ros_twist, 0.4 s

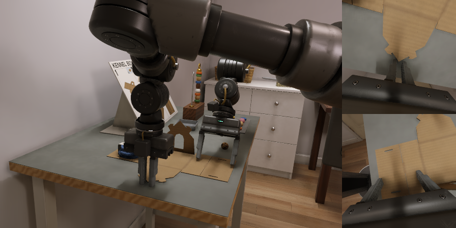R 406 49 17, -10 49 -86, 98 20 0, 90. L 488 271 12, 0 2 -100, -98 -20 0, 14. Camera 112 774 346, 51 -82 -25, -84 -54 4

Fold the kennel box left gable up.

right_twist: {linear: {x: 0.000, y: 0.003, z: 0.000}, angular: {x: 0.00, y: 0.00, z: 0.00}}
right_gripper: {position: 0.090}
left_twist: {linear: {x: 0.001, y: -0.007, z: -0.002}, angular: {x: 0.00, y: 0.00, z: 0.00}}
left_gripper: {position: 0.014}
